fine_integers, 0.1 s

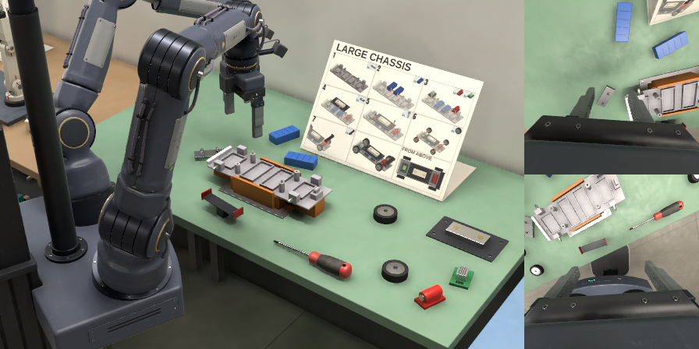R 373 -55 290, 0 0 -100, 0 -100 0, 110. L 543 265 168, -1 -1 -100, 3 -100 1, 56. Base. Camera -327 -1349 1101, 42 73 -54, 86 -51 -1
37317,-5545,28988,31406,-3,-15,11000,54296,26483,16816,31358,544,-197,5553,0,0,0

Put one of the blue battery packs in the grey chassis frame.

37309,-5546,28987,31406,-3,-11,11000,58795,26045,12723,31400,770,1,5553,-4,-6,0
